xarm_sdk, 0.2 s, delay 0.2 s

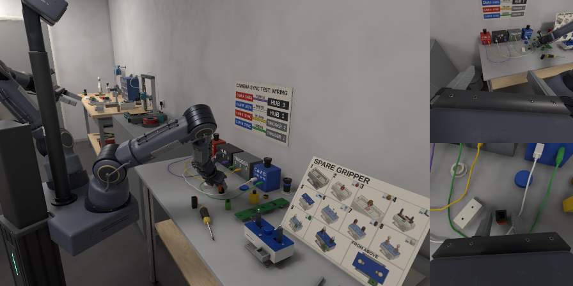R 544 -321 902, 64 -1 -77, -3 -100 0, 38. L 250 340 1284, 69 -58 -43, -66 -75 -5, 110. Base. Camera -452 -1004 1497, 77 56 -30, 59 -81 0
right.set_servo_cartesian([543.9, -320.7, 901.6, -179.6, -39.9, -1.8])
right.set_gripper_position(297)
left.set_servo_cartesian([250.5, 340.4, 1284.0, -172.9, -64.0, -47.6])
left.set_gripper_position(850)
base.move(0.0, 0.0, 0.0)

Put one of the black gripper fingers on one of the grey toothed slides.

right.set_servo_cartesian([543.9, -320.8, 901.6, -179.6, -40.0, -1.8])
right.set_gripper_position(3)
left.set_servo_cartesian([250.4, 340.5, 1284.0, -172.9, -64.0, -47.6])
base.move(0.0, 0.1, 0.0)
